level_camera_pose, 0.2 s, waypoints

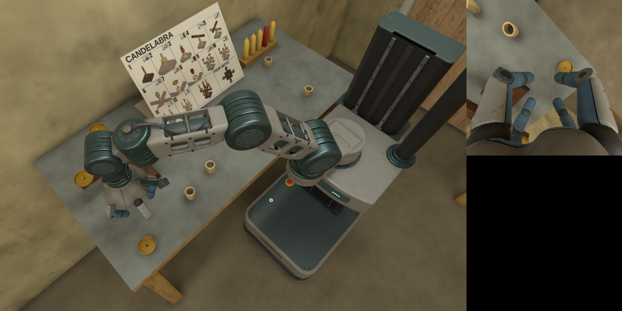R -250 785 320, 1 100 1, -74 1 -68, 58, tips 0 -39 158, 39 0 158, 0 39 158, -38 0 158. Base. Camera 938, 1 86 52, 100 -1 0
R437696330501600501426501432058t500500500i500500500m500500500r500500500 B500500500

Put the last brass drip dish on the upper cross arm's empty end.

R437709320501600500432500427058
